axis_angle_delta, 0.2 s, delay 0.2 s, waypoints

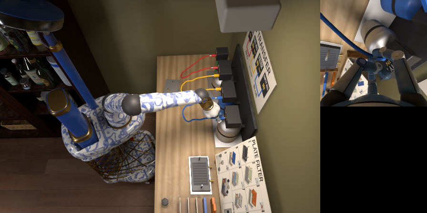R 544 -309 984, 37 -18 -91, 82 -39 42, 17, tips 0 28 100, 11 -1 140, -10 -1 141. Base. Camera 89 -752 2154, 15 48 -86, 90 -42 -7

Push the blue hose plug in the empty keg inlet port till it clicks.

position: 1.9 -0.9 0.1; rotation: -0.04 -0.39 0.92 0.5; gripper: 0.4; thumb: 0.0 0.0 0.2; index: -1.2 0.3 -0.5; middle: 1.1 0.4 -0.4
base: 0.0 0.0 0.0
